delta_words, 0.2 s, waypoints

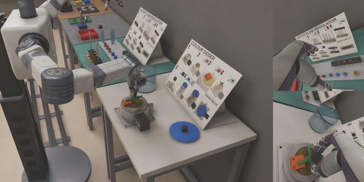R -15 673 1013, 0 100 -1, 25 1 97, 36, tips 15 21 124, 24 72 125, 6 73 125, -10 40 66, -21 39 60. L -133 425 1543, 0 100 0, -73 0 -68, 96, tips 15 12 123, 21 -106 124, 4 -106 125, -13 -107 122, -28 -104 102. Base. Camera 809, 0 55 83, 100 0 0

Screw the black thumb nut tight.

R down 1 away 1 ccw 26 open 1t500500500m500500500r500500500l501500499 L right 0 cw 1 B500501500
